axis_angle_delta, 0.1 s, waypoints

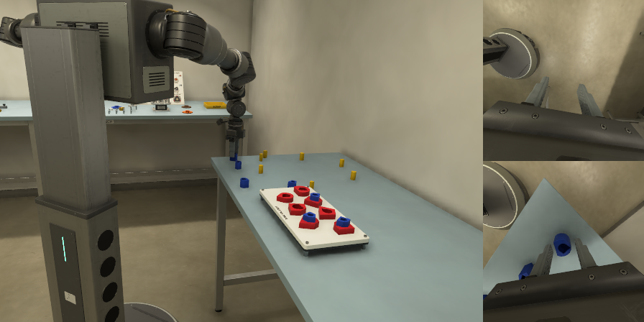R 622 -148 885, 0 0 -100, 99 13 0, 43. L 345 480 1005, 0 0 -100, 84 54 0, 56. Base. Camera -783 -839 1357, 86 40 -31, 43 -90 4

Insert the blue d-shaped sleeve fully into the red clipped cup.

right position: 0.0 0.0 -0.4; rotation: -0.01 -0.16 -0.99 0.8
left position: 0.0 0.0 0.0; rotation: 0.30 -0.55 -0.78 0.8
base: 0.0 0.0 0.0
